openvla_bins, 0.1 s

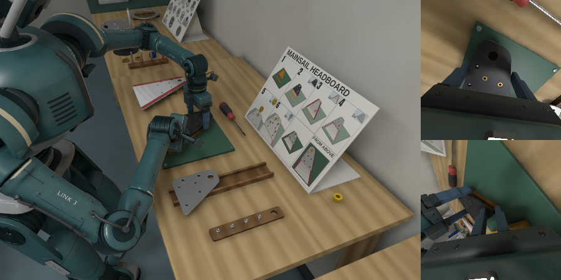R -83 -11 1045, 20 11 97, -19 98 -7, 19. L -44 -78 1128, 0 77 64, 57 53 -63, 91. Base. Camera 1541, 0 -77 -63

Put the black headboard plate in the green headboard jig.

128 129 129 128 128 128 45 128 129 129 128 128 128 198 128 128 128
